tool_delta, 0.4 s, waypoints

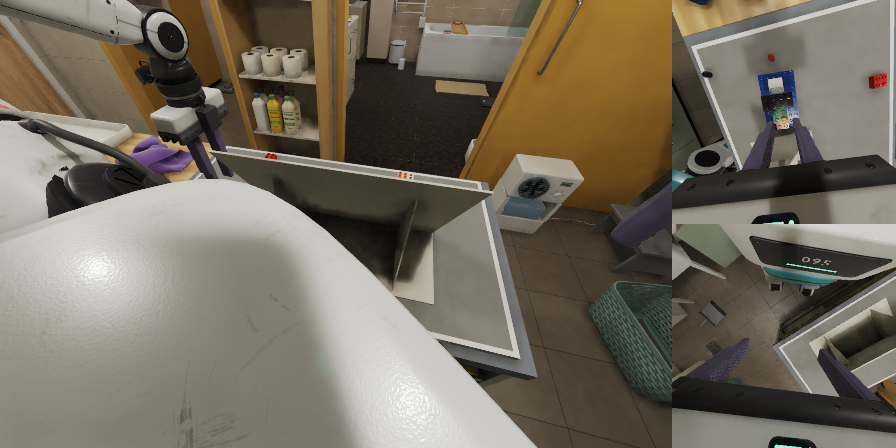R 208 99 32, 0 100 0, -58 0 82, 128. L -259 344 443, 0 100 0, 32 0 95, 34. Base. Head 54 49. Camera 491, 0 75 66, 100 0 0

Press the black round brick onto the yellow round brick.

R500500500 L501501497 B500500501 E499500
